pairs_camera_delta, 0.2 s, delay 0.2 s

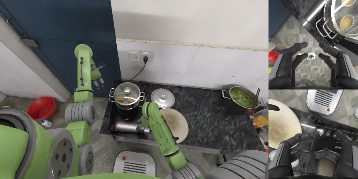R 86 247 773, 1 56 83, -98 16 -10, 66, tips 18 -13 134, 18 69 147, -18 11 108, -18 -11 108. L -243 -33 760, 5 60 80, 63 60 -50, 31, tips 18 24 147, 18 -24 147, -18 -23 146, -18 24 147. Base. Camera 1675, 0 -56 -83

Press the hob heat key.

R: position x=-5 y=-9 z=+12 rotation rx=+0.9 ry=+3.4 rz=-1.1 grip=-1 thumb thumb_x=+0 thumb_y=+0 thumb_z=+0 index index_x=+0 index_y=+0 index_z=+0 middle middle_x=+0 middle_y=+0 middle_z=+0 ring ring_x=+0 ring_y=+0 ring_z=+0 | L: position x=+0 y=+0 z=+0 grip=+1 thumb thumb_x=+0 thumb_y=+0 thumb_z=+0 index index_x=+0 index_y=+0 index_z=+0 middle middle_x=+0 middle_y=+0 middle_z=+0 ring ring_x=+0 ring_y=+0 ring_z=+0 | base forward=+0 left=+0 turn_left=+0.0
